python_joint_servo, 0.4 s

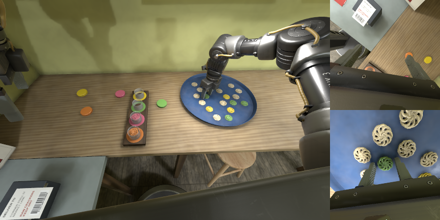R joints 101 30 -125 74 -64 17 -70, 613 -334 19, 0 0 -100, 42 -91 0, 48. L joints 156 25 -133 122 -77 49 93, 383 305 327, -11 28 -95, 93 36 0, 110. Torso joints 655. Base. Head -9 52. Camera 125 -11 545, 61 -9 -78, -15 -99 0
right.servo_j([1.766, 0.516, -2.181, 1.292, -1.118, 0.303, -1.214])
right.gripper.move(0.048)
left.servo_j([2.723, 0.431, -2.317, 2.126, -1.342, 0.853, 1.620])
left.gripper.move(0.110)
torso.move(0.655)
base.move(0.000, 0.000, 0.000)
head.move(-0.151, 0.900)

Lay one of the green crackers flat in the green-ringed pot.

right.servo_j([1.769, 0.517, -2.180, 1.295, -1.121, 0.303, -1.213])
right.gripper.move(0.037)
base.move(0.000, 0.000, -0.001)
